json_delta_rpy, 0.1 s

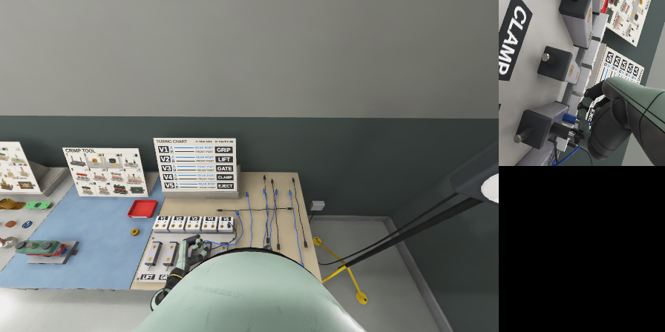R 359 198 80, 58 -70 -41, 78 63 1, 0, tips 21 49 128, 30 62 130, 8 53 81, -13 50 73. Base. Head 0 49. Camera 108 -1 903, 66 0 -75, 0 -100 0

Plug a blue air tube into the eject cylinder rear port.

{"arm": {"thumb": {"thumb_x": 0.8, "thumb_y": 1.7, "thumb_z": -1.5}, "index": {"index_x": 0.7, "index_y": -1.5, "index_z": -0.6}}}
